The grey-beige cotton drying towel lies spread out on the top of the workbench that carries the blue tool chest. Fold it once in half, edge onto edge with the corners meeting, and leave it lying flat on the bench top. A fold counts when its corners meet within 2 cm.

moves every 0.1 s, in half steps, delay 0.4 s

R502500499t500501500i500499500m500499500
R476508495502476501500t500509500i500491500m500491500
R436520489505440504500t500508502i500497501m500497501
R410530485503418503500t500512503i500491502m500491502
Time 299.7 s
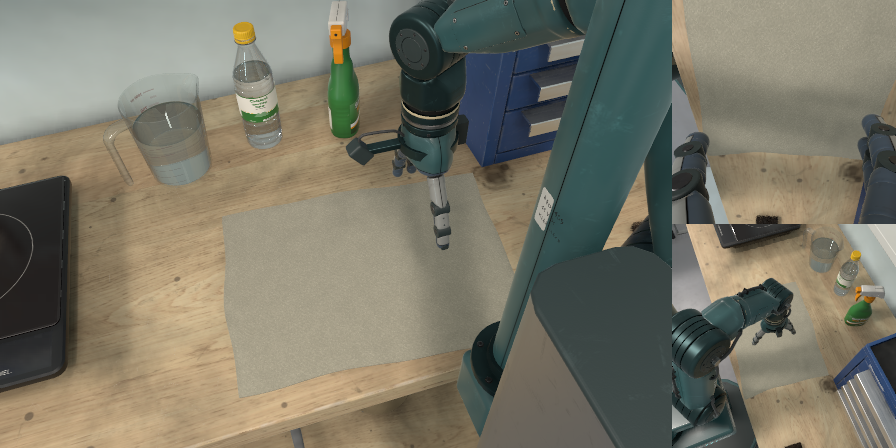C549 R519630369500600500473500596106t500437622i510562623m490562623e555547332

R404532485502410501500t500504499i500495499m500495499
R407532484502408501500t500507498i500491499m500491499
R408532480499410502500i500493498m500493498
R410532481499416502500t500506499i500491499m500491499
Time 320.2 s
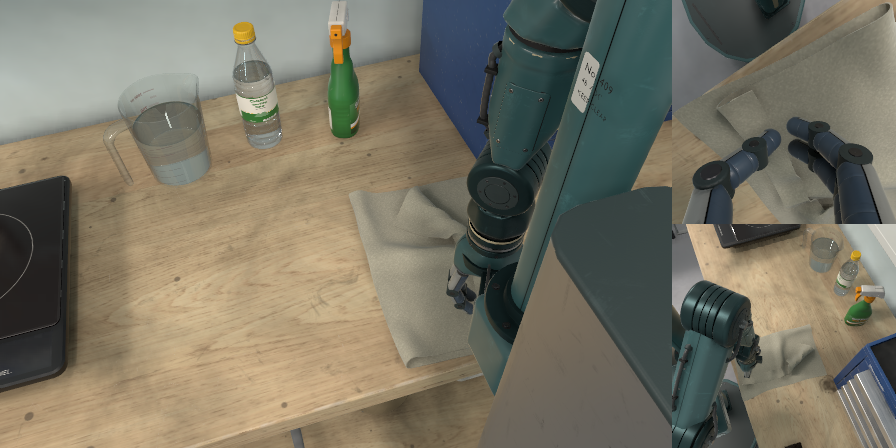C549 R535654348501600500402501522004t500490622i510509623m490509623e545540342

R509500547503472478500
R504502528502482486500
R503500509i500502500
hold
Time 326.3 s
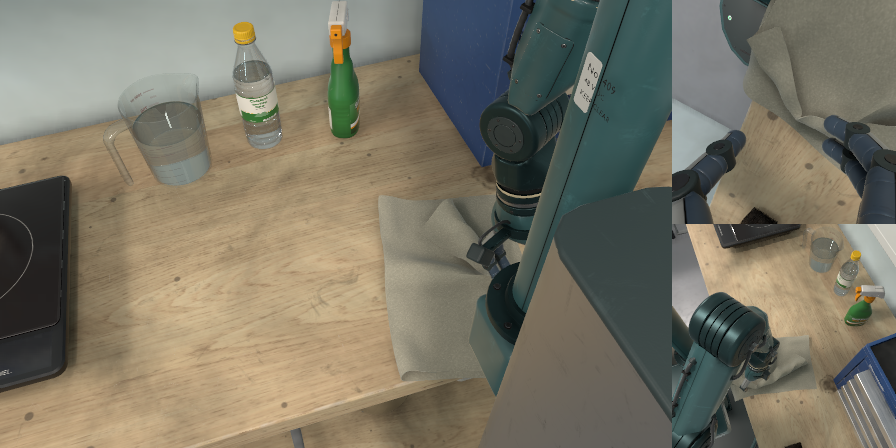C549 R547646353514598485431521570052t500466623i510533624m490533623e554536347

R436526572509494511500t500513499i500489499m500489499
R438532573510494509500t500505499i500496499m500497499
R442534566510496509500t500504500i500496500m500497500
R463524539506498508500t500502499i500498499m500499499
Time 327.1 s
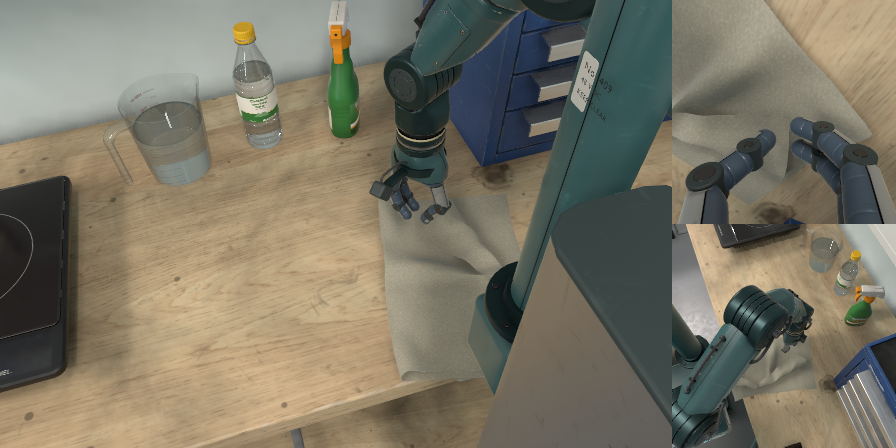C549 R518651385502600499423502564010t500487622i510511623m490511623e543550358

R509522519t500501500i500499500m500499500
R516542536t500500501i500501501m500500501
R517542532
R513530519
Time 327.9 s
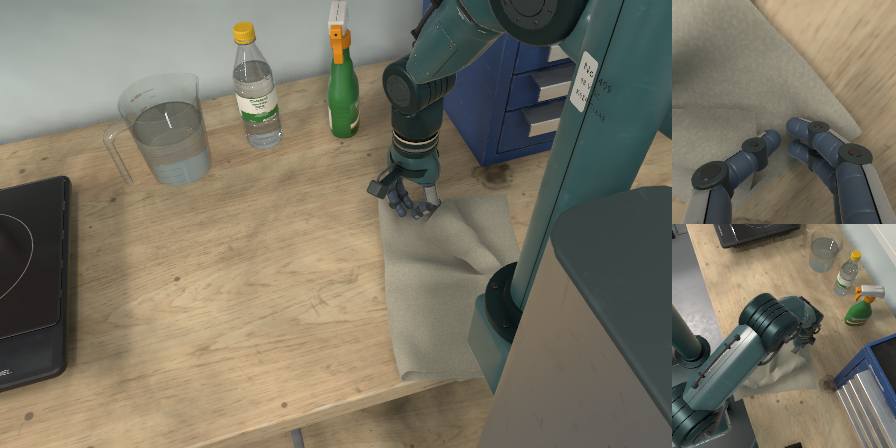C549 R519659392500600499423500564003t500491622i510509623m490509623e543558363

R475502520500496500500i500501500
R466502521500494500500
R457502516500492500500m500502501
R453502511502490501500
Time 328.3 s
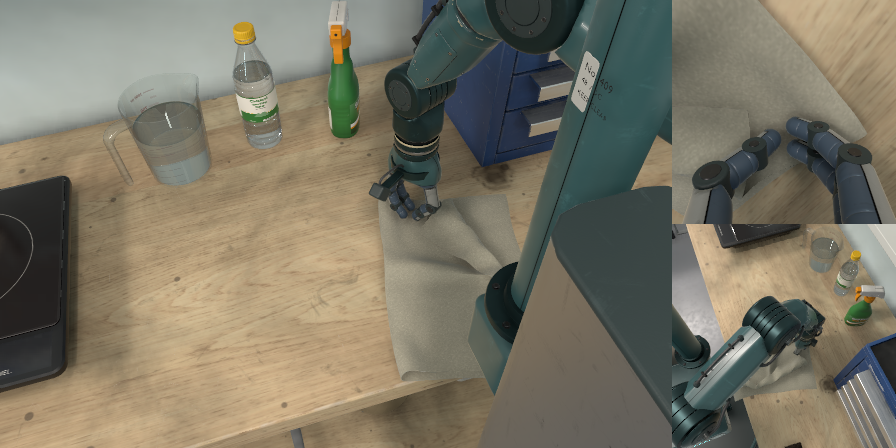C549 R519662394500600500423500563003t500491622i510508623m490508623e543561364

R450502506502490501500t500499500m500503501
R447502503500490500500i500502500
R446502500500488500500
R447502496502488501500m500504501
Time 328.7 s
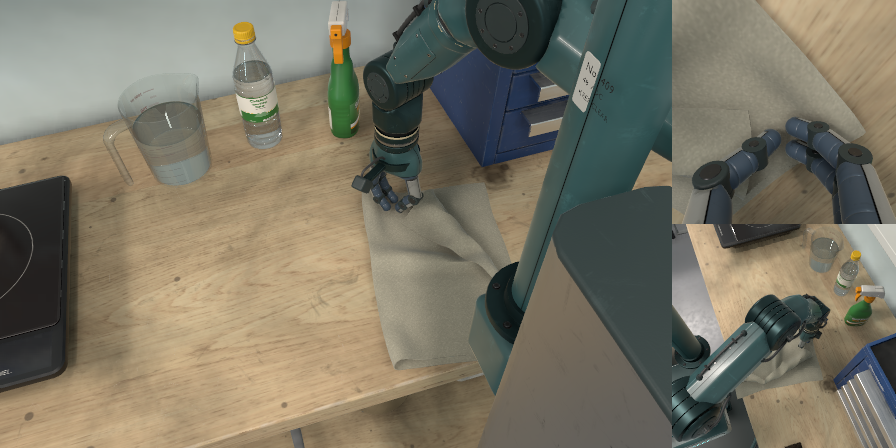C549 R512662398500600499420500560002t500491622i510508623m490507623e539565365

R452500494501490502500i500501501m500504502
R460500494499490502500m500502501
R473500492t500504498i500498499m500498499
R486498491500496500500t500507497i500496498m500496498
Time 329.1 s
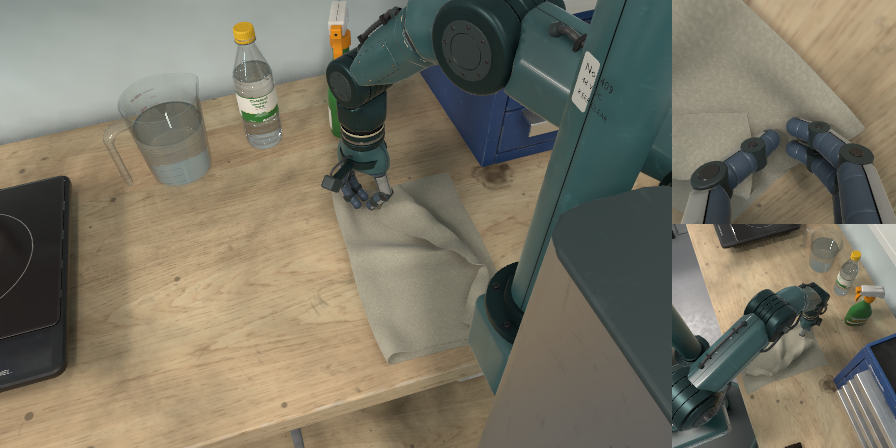C549 R500662400501600500415501553004t500490622i510509623m490507622e531571364

R495488494t500505498
R504474495t500503499
R515452486500494500500t500496503i500503502m500504502
R524440476500488500500i500503502m500504502
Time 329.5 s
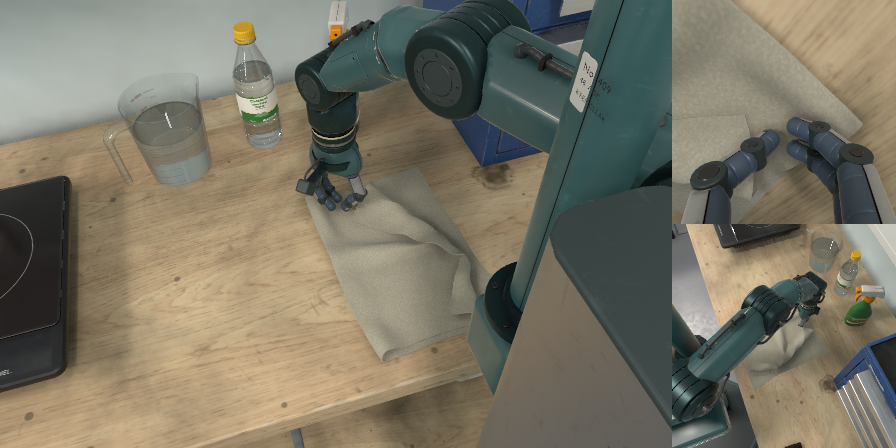C549 R491662399500600500412500547003t500490622i510508623m490508622e526576362

R520458481500490500500t500496502
R509484490
hold
hold
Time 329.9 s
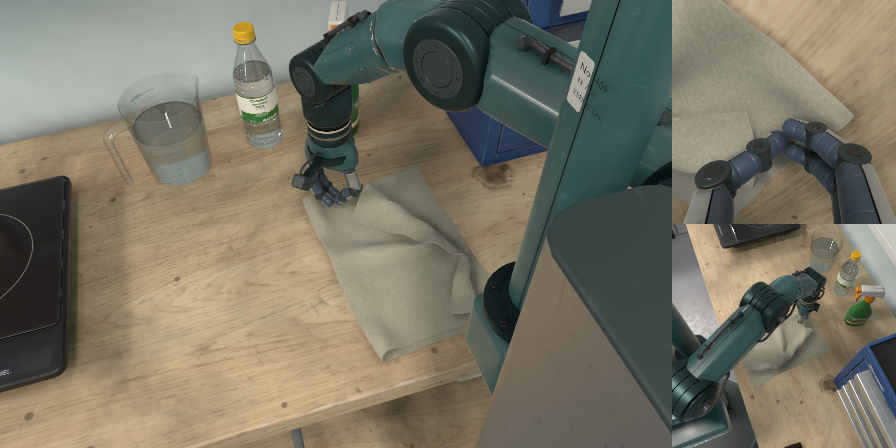C549 R491657398500600500411500545000t500494620i510506622m490506621e527571362

R508498502499486496500t500496500i500504500m500504500
R516498509499472489500t500488500i500513500m500512500
R518500510498464485500t500480500i500520500m500520500
R518498510498464485500t500475500i500525500m500525500
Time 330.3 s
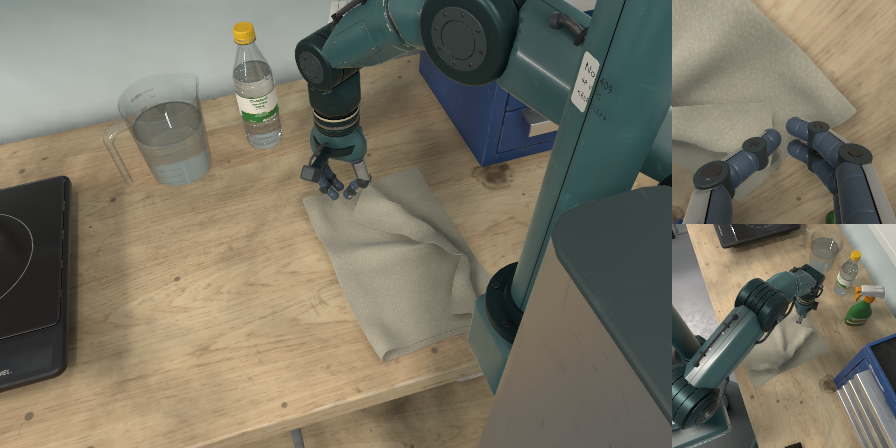C549 R493651396500600500409500541003t500491622i510508623m490509623e529565360

R518498510500464487500t500478500i500523500m500523500
R518496510500466487500
R519498508500466485500t500493499
R517498507500464485500
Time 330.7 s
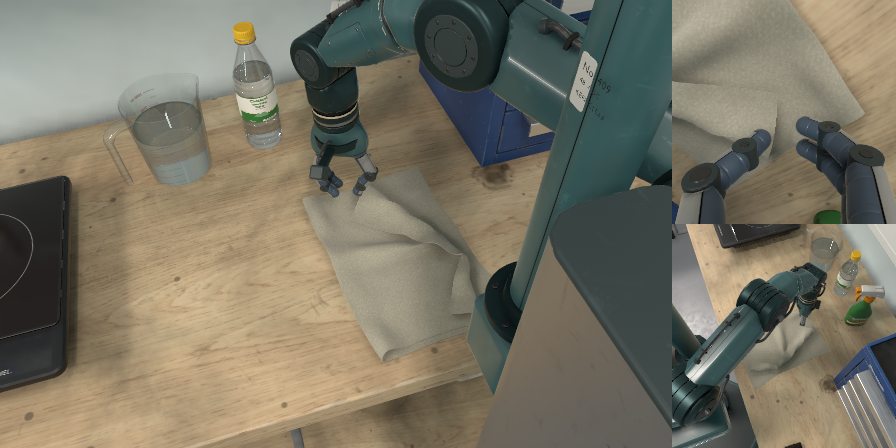C549 R495651398507600500403507525024t500480623i510519623m490519623e528567361

R516498509498464485500
R517498507498468487500
R511498504500480492500
R507498498
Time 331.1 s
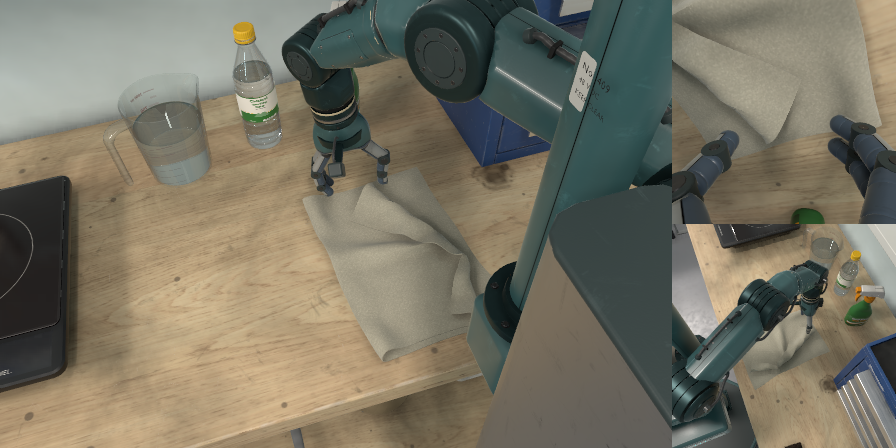C549 R498651400517599502401517499067t500459623i510540623m490540623e526570361

hold
hold
hold
hold
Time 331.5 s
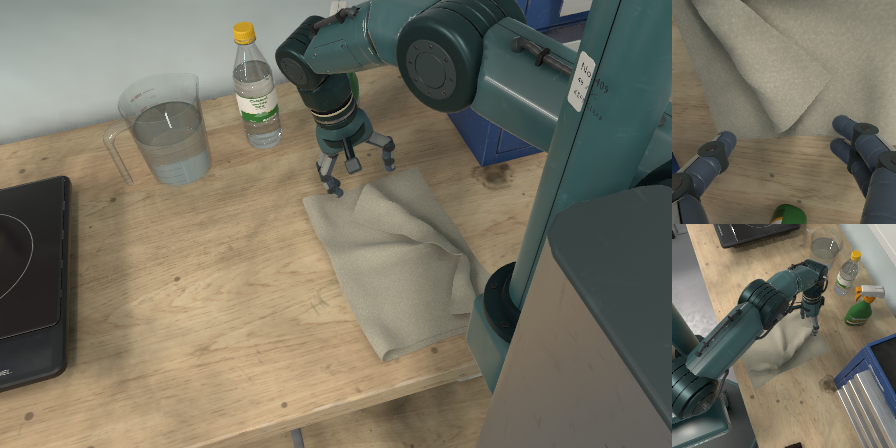C549 R501651403525597506406526477069t500458622i510541623m490541623e524572361

hold
R506498495
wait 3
R510516501
R518532503
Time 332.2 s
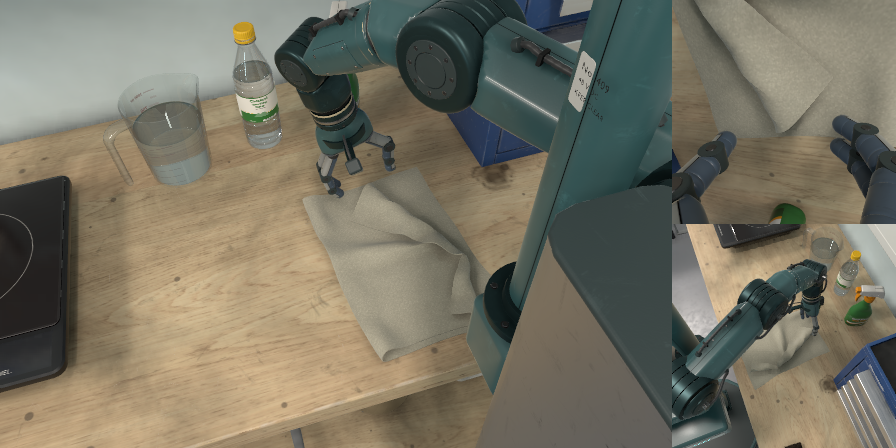C549 R501651402525597506406526477069t500458622i510541623m490541623e524572361

R520534504
R520524502
R523512501
R529502501
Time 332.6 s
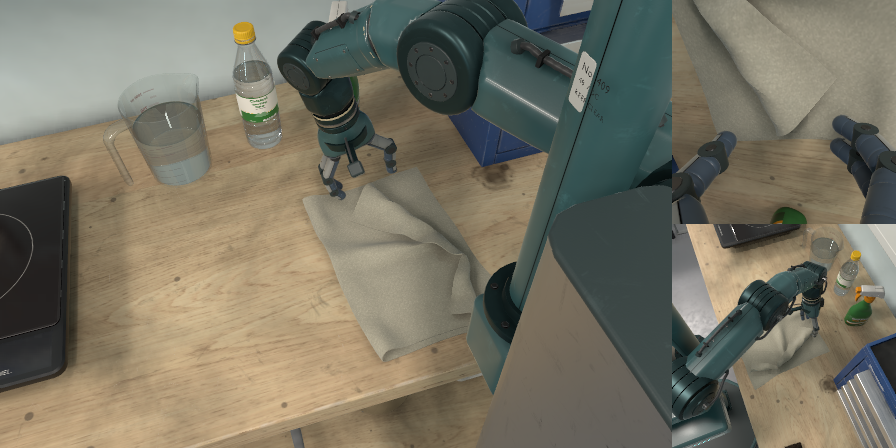C549 R502654403525597506406526477069t500458622i510541623m490541623e525573361

R532496499
R532492499
R530486503500496500500
R529480507500492500500
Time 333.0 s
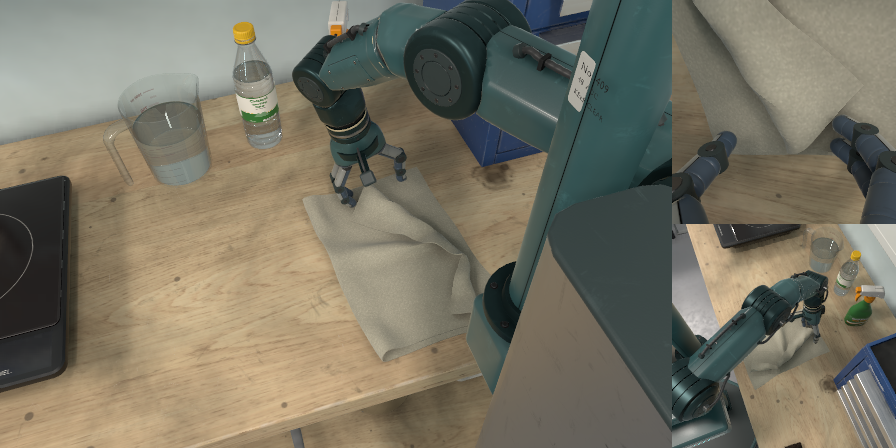C549 R506658404525597506406526477069t500458622i510541623m490541623e526575363

R532476512500488500500
R531474514500488500500
R522482511500492500500
hold
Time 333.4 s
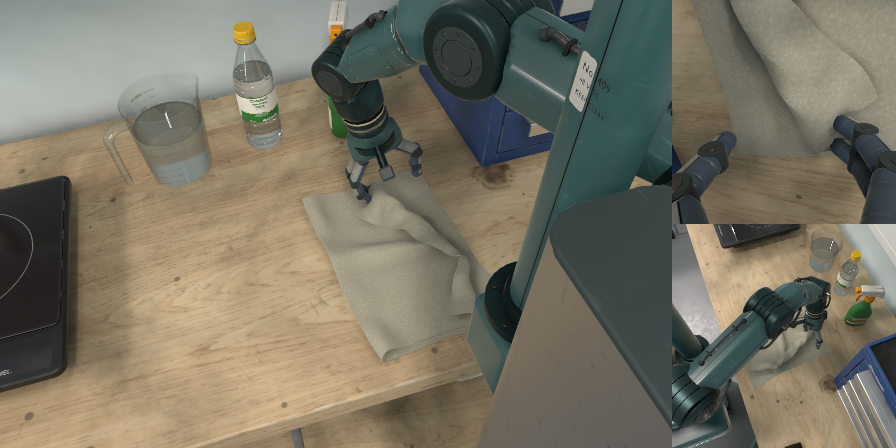C549 R511657405525597506406526476069t500458622i510541623m490541623e531571364

hold
hold
hold
R492486491502494492500
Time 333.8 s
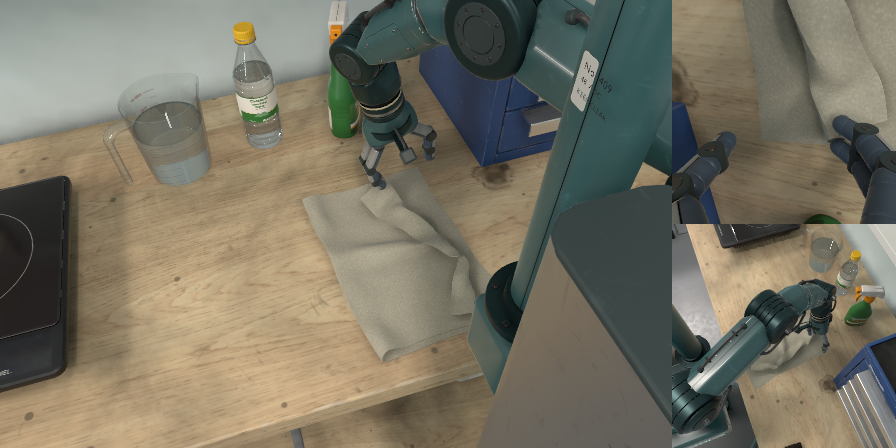C549 R517652408524597508409526469069t500458622i510541623m490541623e535567365

R479476485504488487500
R463478476507486483500
R455490469508488481500
R456502468508488481500
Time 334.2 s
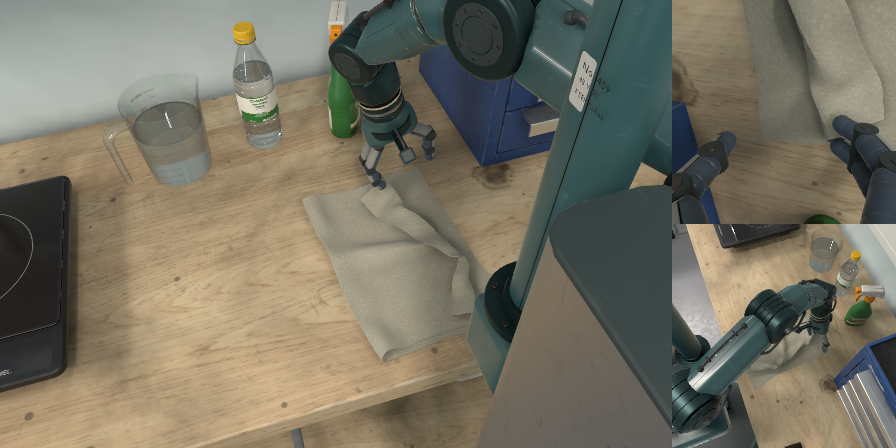C549 R517653408525597508409526469069t500458622i510541623m490541623e535567365

R465510472509490484500
R482508484
R498502493
R505500497500500500500
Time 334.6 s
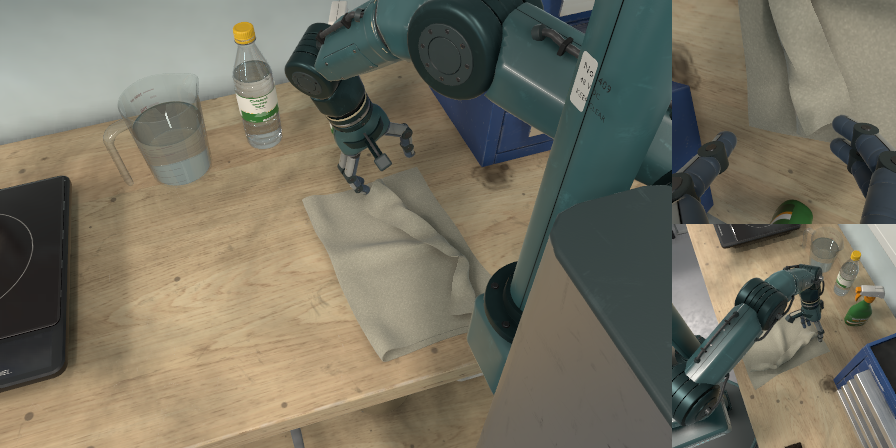C549 R508649403536592516417540462069t500458622i510541623m490541623e526568360

R505498497
R507496492500502500500
R525490468500514500500
R544484440500528500500
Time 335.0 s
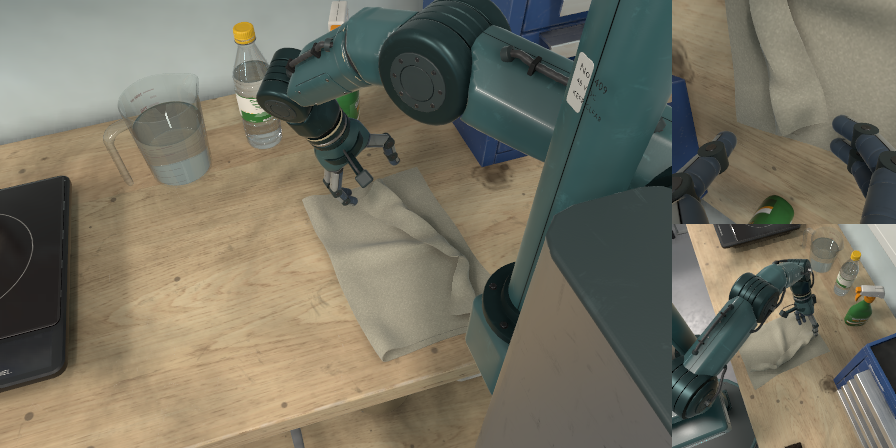C549 R504651401541589520420545460069t500458622i510541623m490541623e520571357

R556482427500536500500
R561484425500538500500
R561490425500538500500
R560496422498538499500
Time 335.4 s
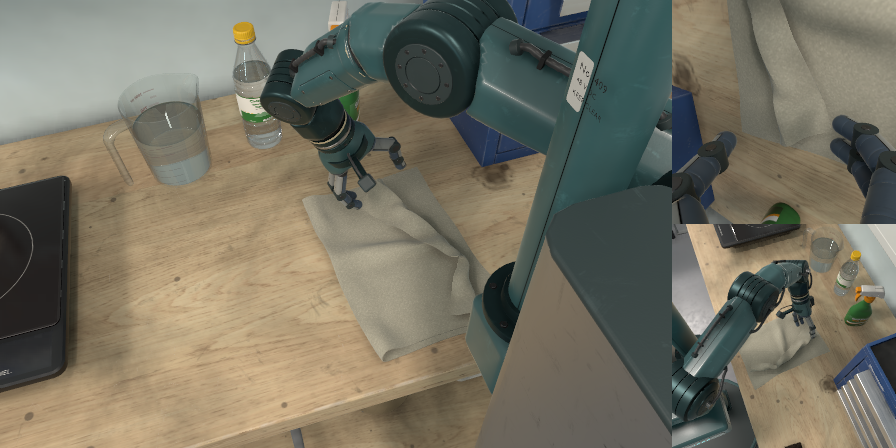C549 R507650397542589517418546466069t500458622i510541623m490541623e521569356

R557502423498538499500
R556508425498538501500
R556514425498538501500
R552514432498534499500
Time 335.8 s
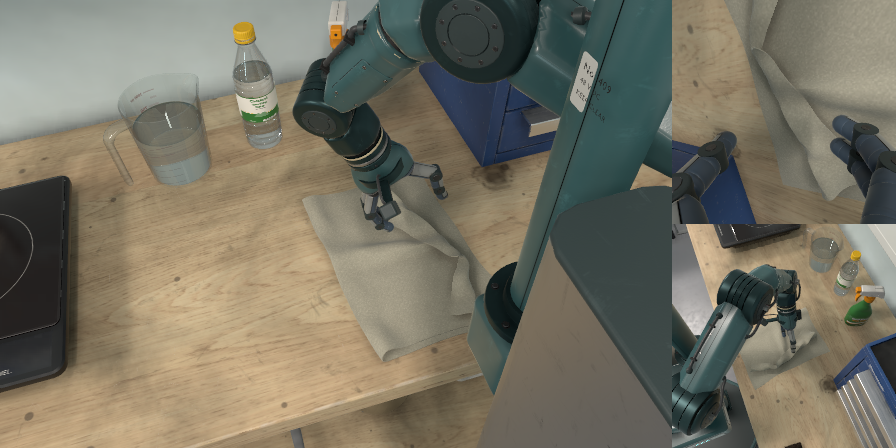C549 R517647383545589508412545486069t500458622i510541623m490541623e528558353

R534508456500522500500
hold
R503500497
hold
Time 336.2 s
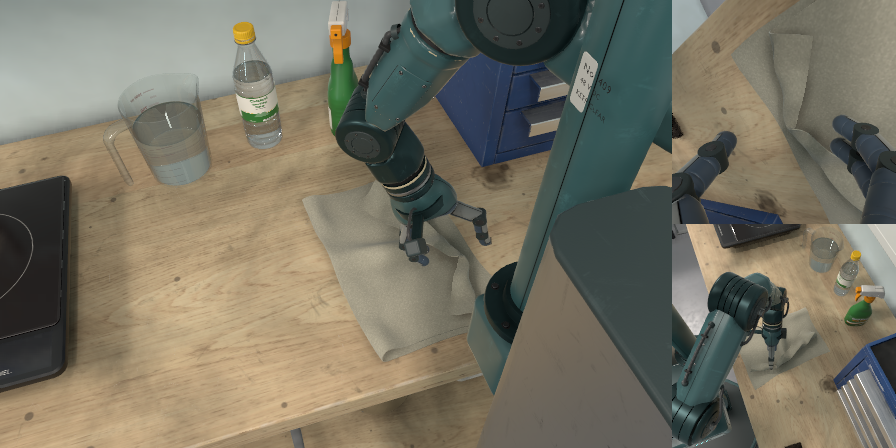C549 R530649364545589493412545513069t500458622i510541623m490541623e533552350

R502500499
hold
R502500499
hold
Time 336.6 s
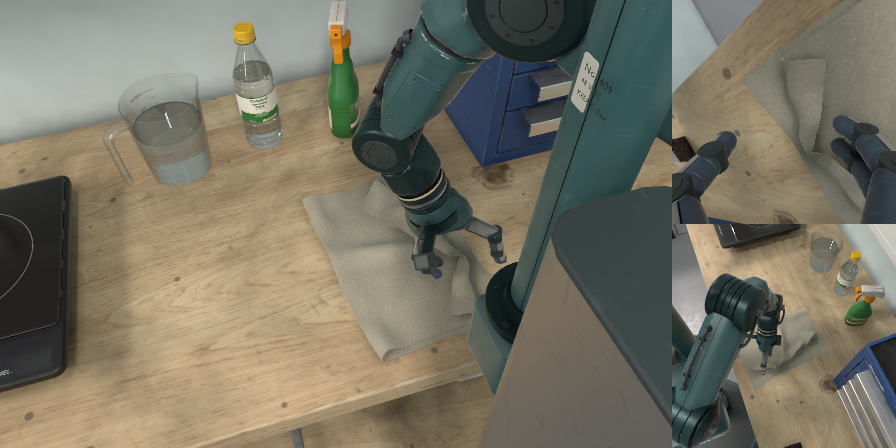C549 R533650361544589491413545519069t500458622i510541623m490541623e535551349

hold
R506516506
R514530510
R515530507
R516522501
R522512496500500500500
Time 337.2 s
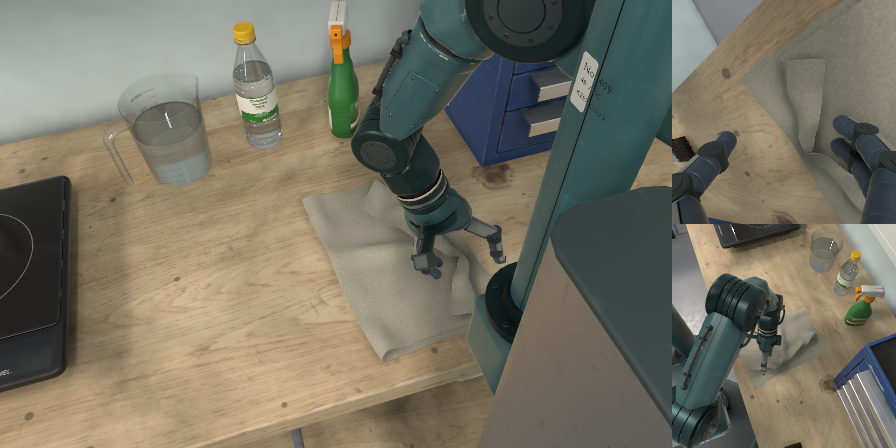C549 R533651361544589491413545519069t500458622i510541623m490541623e535551349

R528504496
R531500495
R533498495
R531494495
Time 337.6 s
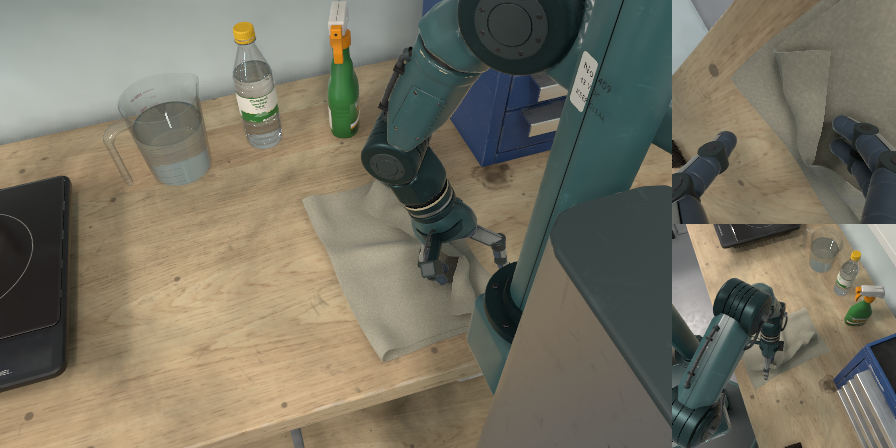C549 R535656363544589490413545519069t500458622i510541623m490541623e534555351

R533492495
R535494496
R535494494
R538496493
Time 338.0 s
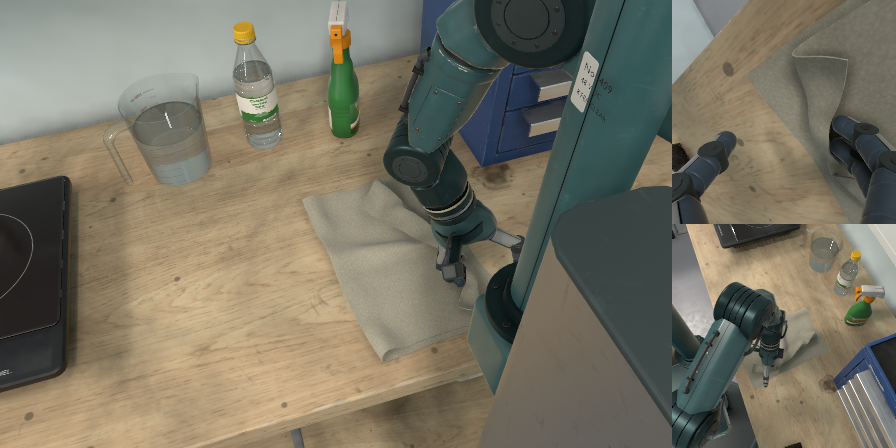C549 R542657362544589490413545519069t500458622i510541623m490541623e537554352

R542496492
R543498490
R539500489
R526500491
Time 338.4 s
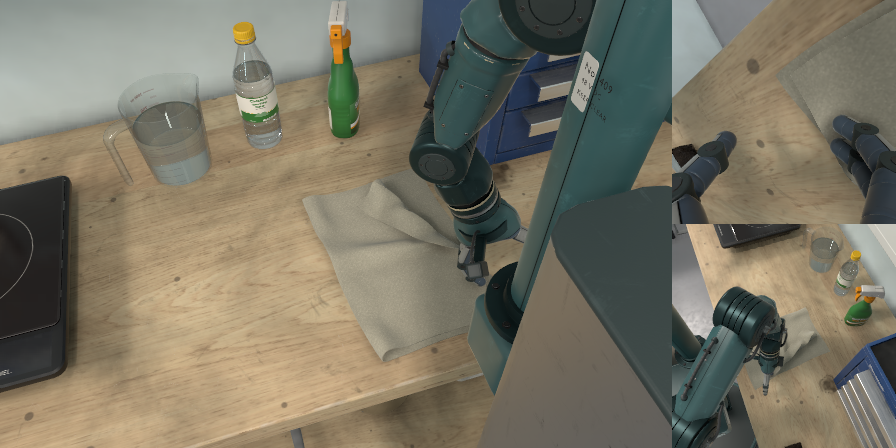C549 R549656361544589490413545519069t500458622i510541623m490541623e542552352

hold
hold
hold
hold
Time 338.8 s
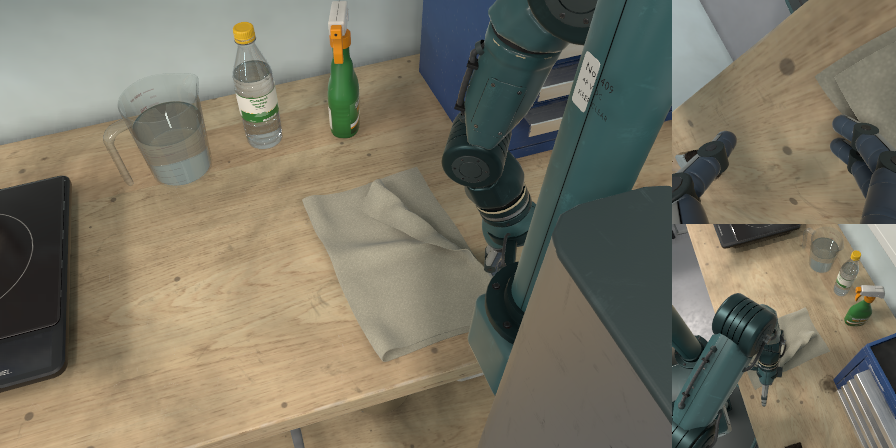C549 R557655359544589490413545519069t500458622i510541623m490541623e546550352

R501484504500488500500
R495472509500476500500
R483474514500468500500
R470482516500464500500
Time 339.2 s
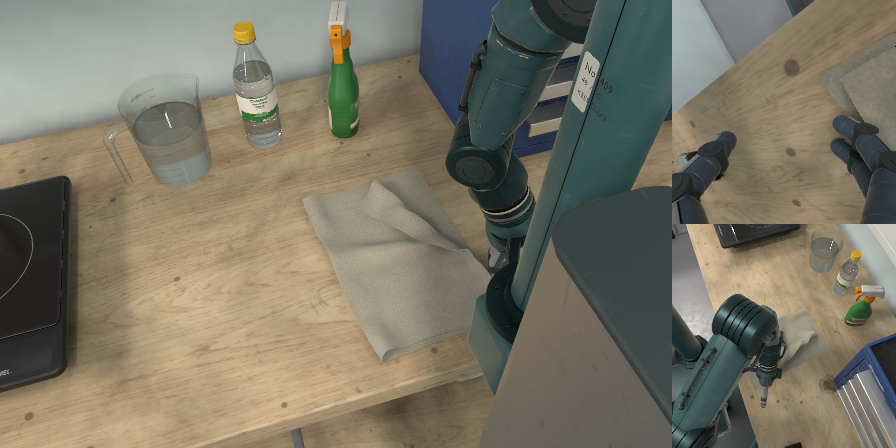C549 R557655359544589490413545519069t500458622i510541623m490541623e547550352

R463488518500464500500
R461488517500464500500
R463488520500462500500
R463490520502462501500
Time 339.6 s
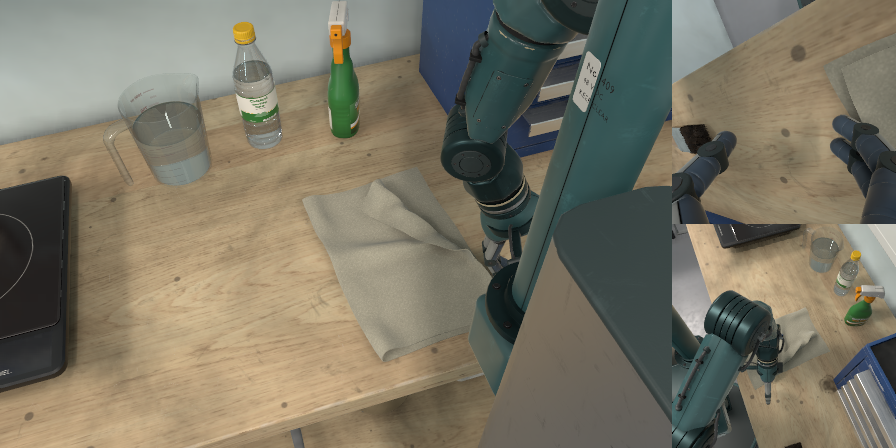C549 R555651362545589498411545503069t500458622i510541623m490541623e547547350

R463492520502464501500
R465492519500464500500
R464494520500462500500
R464498520500462500500
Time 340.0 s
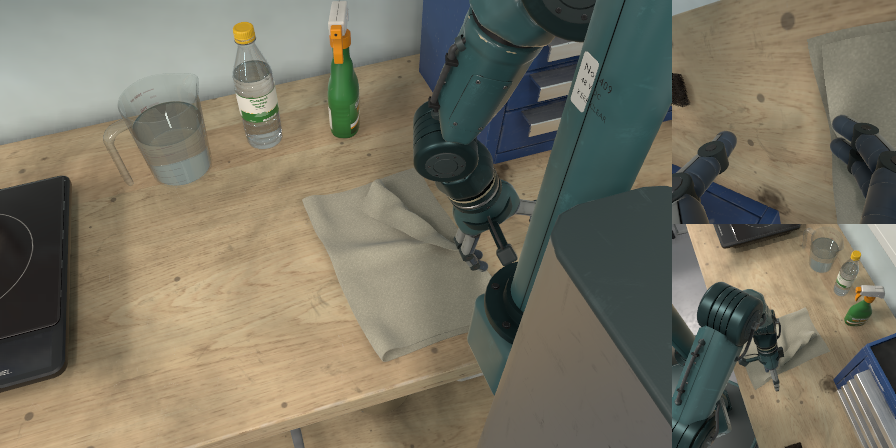C549 R546649367544589511414545478069t500458622i510541623m490541623e543546347

R463504520502462501500
R463508518502464501500
R463508518499464502500
R464508520499462502500
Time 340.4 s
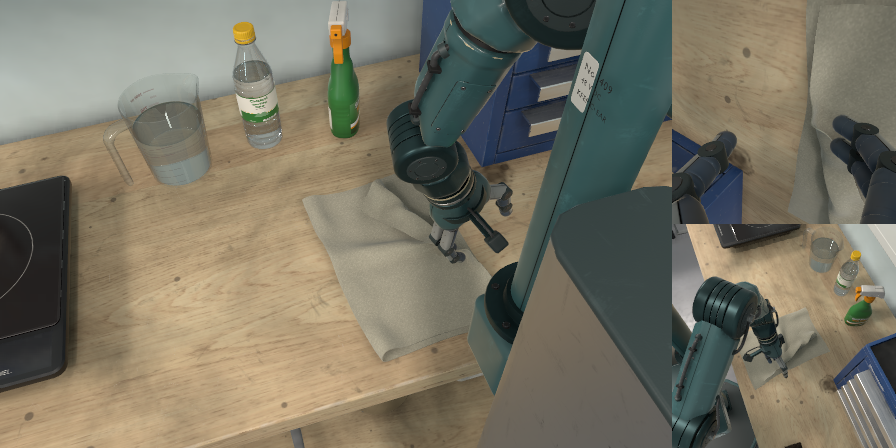C549 R537647372540589522423545455069t500458622i510541623m490541623e540546345

R464510520500462500500
R468512517502466501500
R484518512502478501500
R502524507
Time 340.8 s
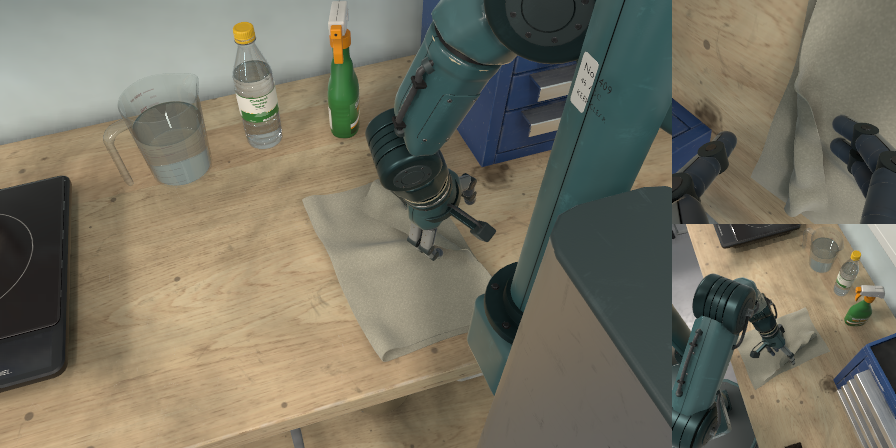C549 R529649376532589532438545436069t500458622i510541623m490541623e537548344

R513524506
R516520509
R521512513499500502500
R524502516
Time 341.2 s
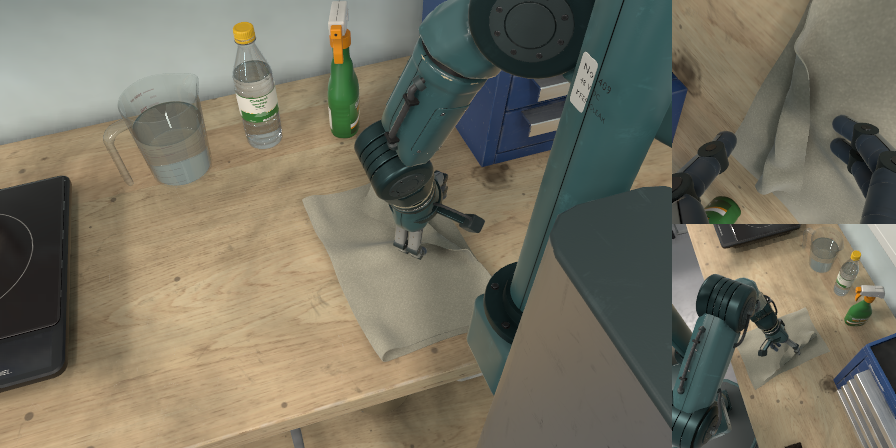C549 R523653380525589538453546425069t500458622i510541623m490541623e534551344

R527496521
R528494523
R530494524
R531494522
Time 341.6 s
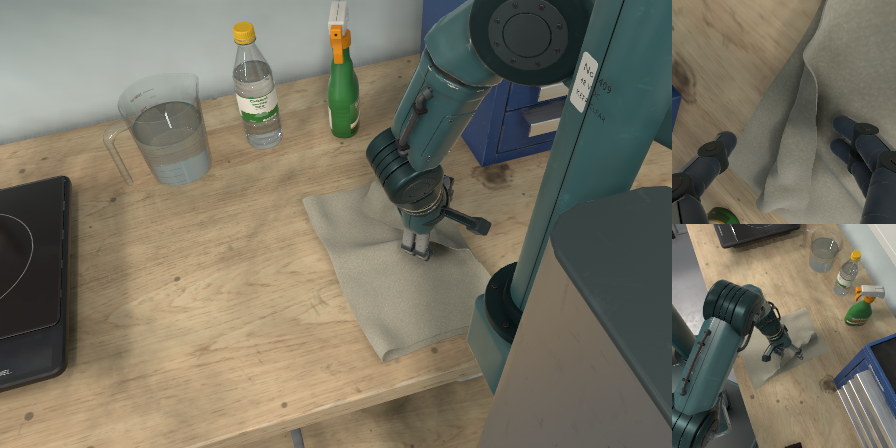C549 R526656383524589538453545424069t500458622i510541623m490541623e535554347

R532494525
R533496529
R538498533
R539502531
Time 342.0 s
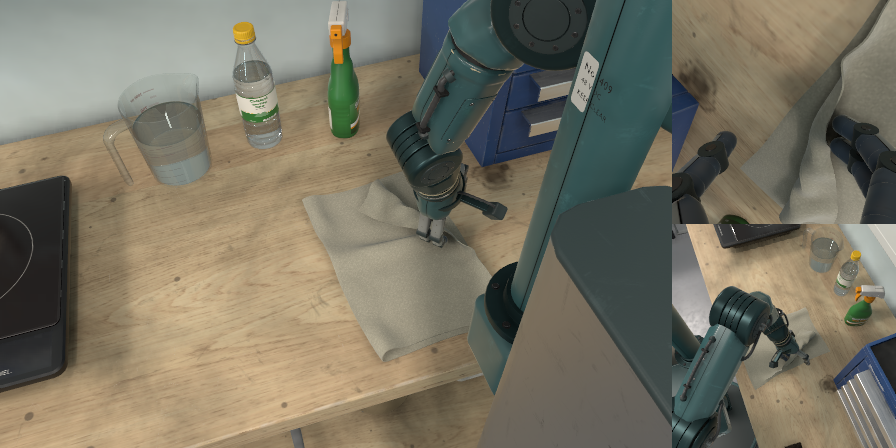C549 R532655388524589538452545424069t500458622i510541623m490541623e540554350

R526502518
hold
hold
hold
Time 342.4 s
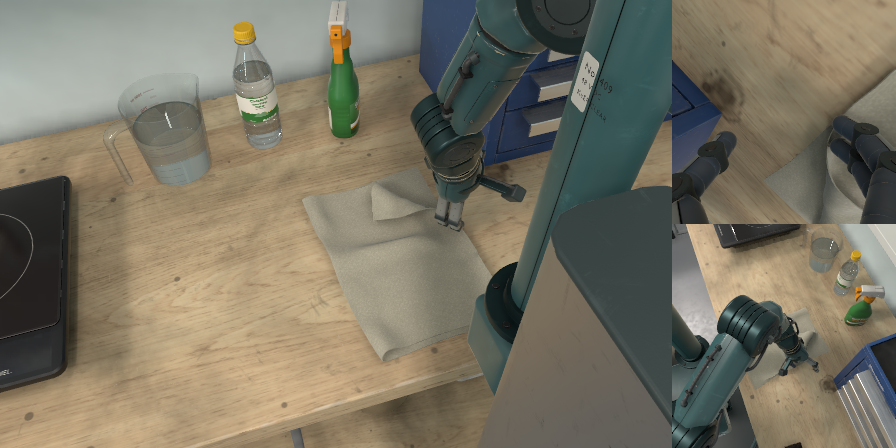C549 R539655395524589538452545424069t500458622i510541623m490541623e546553354

hold
hold
R501498498
hold
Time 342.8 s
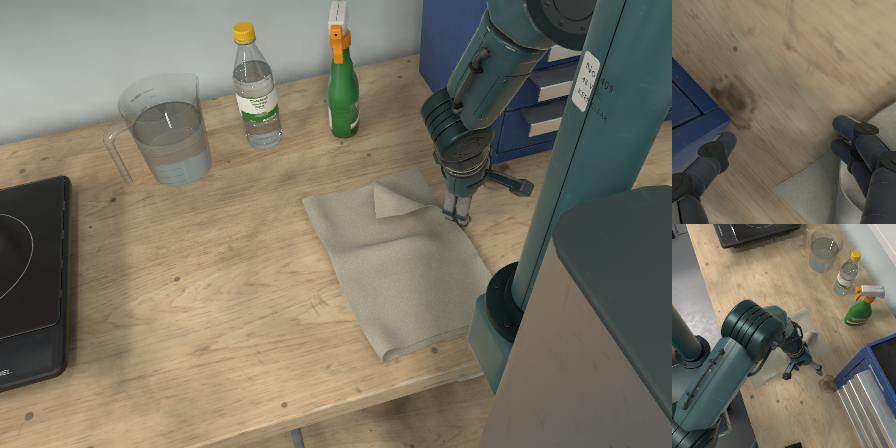C549 R541655396524589538452545424069t500458622i510541623m490541623e548554355

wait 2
R498486493500494500500
R490472486500488500500
R466472481500486500500
R445478481500486500500
R433486486500484500500
R434492490500482500500
